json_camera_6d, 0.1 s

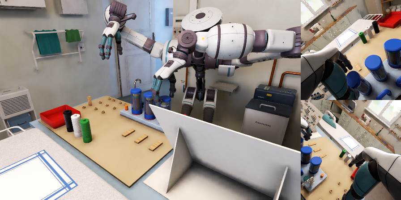R -199 -250 1004, 2 92 38, -38 36 -85, 119, tips 21 -13 152, 30 130 154, 6 130 155. L 65 -17 827, 3 93 37, 76 -27 60, 66, tips 22 -15 153, 30 -101 155, 6 -101 155. Base. Camera 479, -2 -92 -38
{"right": {"position": [-0.199, -0.250, 1.004], "rotation": [0.924, 0.127, -0.361, -0.382, 0.360, -0.851], "gripper": 0.119, "thumb": [0.021, -0.013, 0.152], "index": [0.030, 0.130, 0.154], "middle": [0.006, 0.130, 0.155]}, "left": {"position": [0.065, -0.017, 0.827], "rotation": [-0.652, -0.261, 0.712, 0.758, -0.266, 0.596], "gripper": 0.066, "thumb": [0.022, -0.015, 0.153], "index": [0.030, -0.101, 0.155], "middle": [0.006, -0.101, 0.155]}, "base": [0.000, 0.000, 0.000]}

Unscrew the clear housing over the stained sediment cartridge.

{"right": {"position": [-0.199, -0.249, 1.004], "rotation": [0.924, 0.128, -0.361, -0.382, 0.362, -0.850], "gripper": 0.119, "thumb": [0.021, -0.013, 0.152], "index": [0.030, 0.130, 0.154], "middle": [0.006, 0.130, 0.155]}, "left": {"position": [0.065, -0.015, 0.826], "rotation": [-0.362, -0.349, 0.864, 0.932, -0.161, 0.325], "gripper": 0.065, "thumb": [0.021, -0.014, 0.153], "index": [0.030, -0.101, 0.155], "middle": [0.006, -0.101, 0.154]}, "base": [0.000, 0.000, 0.000]}
